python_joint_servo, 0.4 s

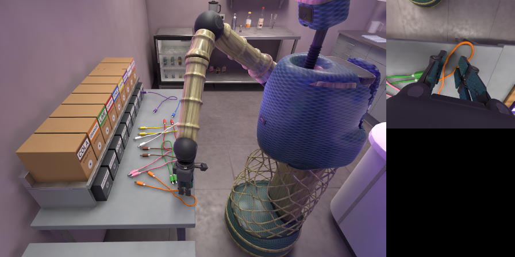R joints 129 -12 45 98 -42 -43 92, 618 240 899, 1 0 -100, 35 94 1, 30. Torso joints 615. Base. Camera 675 780 1637, -12 -78 -61, -99 15 1
arm.servo_j([2.250, -0.213, 0.781, 1.704, -0.726, -0.759, 1.604])
arm.gripper.move(0.030)
torso.move(0.615)
base.move(0.000, 0.000, 0.000)

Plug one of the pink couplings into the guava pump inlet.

arm.servo_j([2.317, -0.088, 0.841, 1.724, -0.787, -0.869, 1.378])
arm.gripper.move(0.044)
